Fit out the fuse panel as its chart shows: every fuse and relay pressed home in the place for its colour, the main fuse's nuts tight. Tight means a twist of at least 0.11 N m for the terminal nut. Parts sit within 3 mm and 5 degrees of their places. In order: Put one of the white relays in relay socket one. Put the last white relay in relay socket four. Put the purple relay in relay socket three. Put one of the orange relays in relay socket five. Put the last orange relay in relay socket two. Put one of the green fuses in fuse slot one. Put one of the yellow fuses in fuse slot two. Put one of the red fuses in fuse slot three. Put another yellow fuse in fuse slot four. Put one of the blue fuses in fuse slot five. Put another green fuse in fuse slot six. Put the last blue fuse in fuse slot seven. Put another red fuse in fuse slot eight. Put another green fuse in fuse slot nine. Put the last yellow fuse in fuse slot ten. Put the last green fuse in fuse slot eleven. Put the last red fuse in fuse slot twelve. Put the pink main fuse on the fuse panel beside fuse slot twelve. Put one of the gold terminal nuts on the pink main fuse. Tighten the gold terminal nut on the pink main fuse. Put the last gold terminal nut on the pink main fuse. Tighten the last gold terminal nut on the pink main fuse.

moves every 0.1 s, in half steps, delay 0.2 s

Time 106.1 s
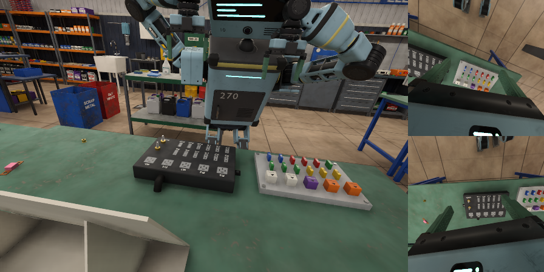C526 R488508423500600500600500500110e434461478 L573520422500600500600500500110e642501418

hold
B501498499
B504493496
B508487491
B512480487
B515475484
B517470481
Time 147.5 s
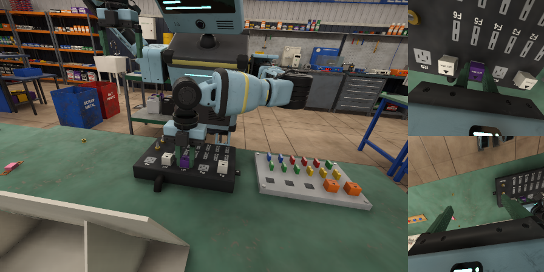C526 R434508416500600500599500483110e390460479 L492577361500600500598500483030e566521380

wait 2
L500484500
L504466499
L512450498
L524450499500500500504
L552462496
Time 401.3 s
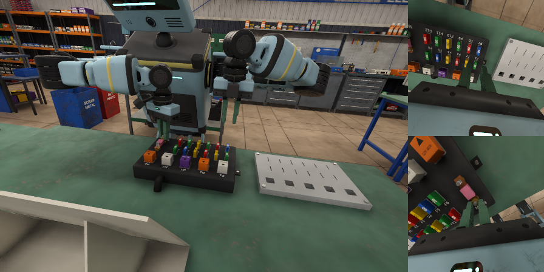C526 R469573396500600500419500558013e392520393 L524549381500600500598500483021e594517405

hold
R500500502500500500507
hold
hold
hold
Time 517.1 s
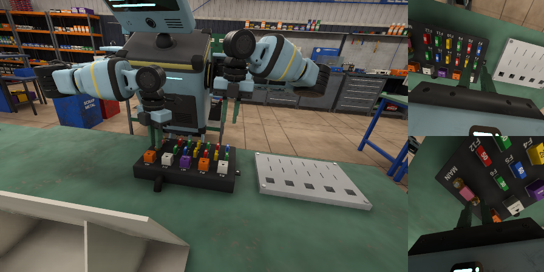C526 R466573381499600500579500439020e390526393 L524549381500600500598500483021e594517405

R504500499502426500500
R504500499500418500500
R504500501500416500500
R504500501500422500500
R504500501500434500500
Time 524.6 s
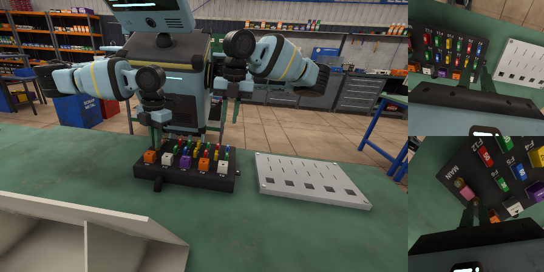C526 R466573381500600500581500442012e390526393 L524549381500600500598500483021e594517405

R500500500500502500510
hold
hold
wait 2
R500492500 L500498502500500500540
R500480500 L501496504500500500540
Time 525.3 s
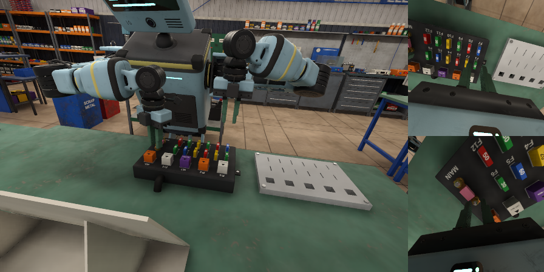C526 R466573381500600500581500441022e390526393 L524549381500600500598500483021e594517405

R500470500 L501492506500500500540
R500462502 L502490510500500500540
R495454505 L504486511500500500540
R488448511500498500500 L504484511500500500540
R478448514500490500500e477450508 L502484512500500500540
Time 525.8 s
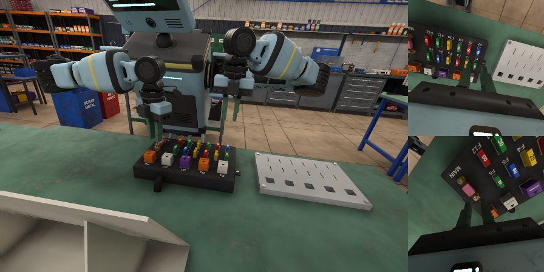C526 R465566381500600500581500441022e390523393 L525547383500600500598500483025e594517405

R469454520500484500540 L502484512500500500540
R464460525500480500540e461464512 L502484512500500500540
R459470528502480500540 L502488512500500500535
R457466529500480500540e458476514 L504484511
R457468529500478502540e457460521 L504482509500500500500
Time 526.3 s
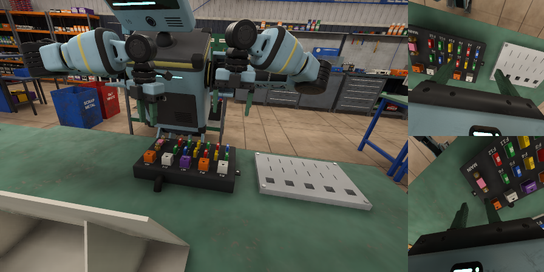C526 R458554386500600499587500451045e384513395 L525543386500600500598500483097e595515407

R457472529500478502540 L504486511
R459472528502480500529 L504488511
R466478525502480500500 L504490509
R473480517500480500500e474486515 L503488507
R480484514500480502500e481474516 L501492506
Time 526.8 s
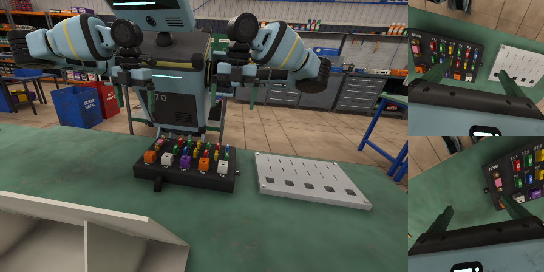C526 R447546394500600500595500469110e372506400 L527539389500600500598500483110e595513408

R486488511500482502500e485472515 L501494504
R495492505500488500500
R498500500 L500500500
hold
hold
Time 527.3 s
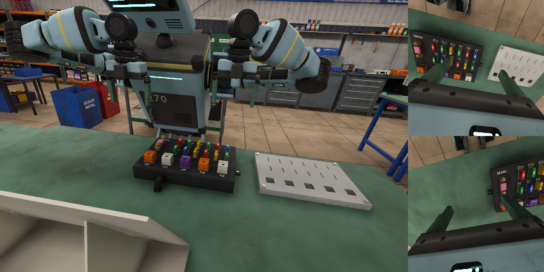C526 R443543397500600499599500483110e367501404 L527537390500600500598500483110e595513408

hold
hold
hold
hold
hold
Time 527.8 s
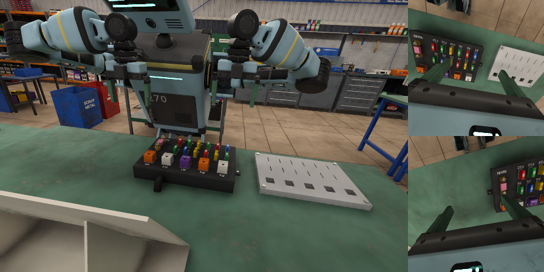C526 R443543397500600499599500483110e367502404 L527538390500600500598500483110e595513408

hold
hold
hold
hold
hold
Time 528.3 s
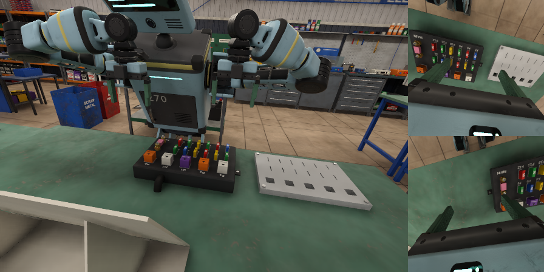C526 R443543397500600499599500483110e367502404 L527538390500600500598500483110e595513408

done
